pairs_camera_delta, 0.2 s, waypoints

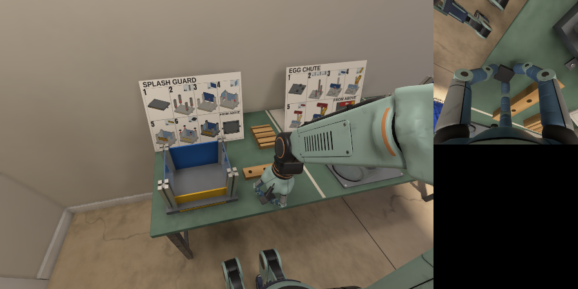R 182 173 564, 0 67 75, -35 -70 62, 31, tips 0 -23 146, 21 12 146, -20 11 146. Base. Head -12 48. Camera 574, 0 -67 -74

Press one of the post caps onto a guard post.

position x=+0 y=-11 z=-10 rotation rx=+0.0 ry=+0.3 rz=+0.4 grip=-15 thumb thumb_x=+0 thumb_y=+9 thumb_z=-3 index index_x=-13 index_y=-7 index_z=-6 middle middle_x=+13 middle_y=-7 middle_z=-5 | head pan=+0.2 tilt=+0.0
